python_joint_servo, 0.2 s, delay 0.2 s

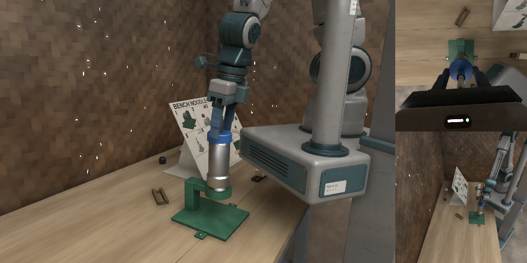R joints -72 9 22 144 -28 25 77, 77 316 241, 13 11 -98, 66 -75 1, 58. Torso joints 552. Base. Camera -492 561 390, 92 -30 -24, -31 -95 0
arm.servo_j([-1.249, 0.160, 0.386, 2.505, -0.494, 0.430, 1.349])
arm.gripper.move(0.058)
torso.move(0.552)
base.move(0.000, 0.000, 0.000)

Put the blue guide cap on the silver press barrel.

arm.servo_j([-1.249, 0.161, 0.386, 2.504, -0.495, 0.430, 1.350])
arm.gripper.move(0.078)
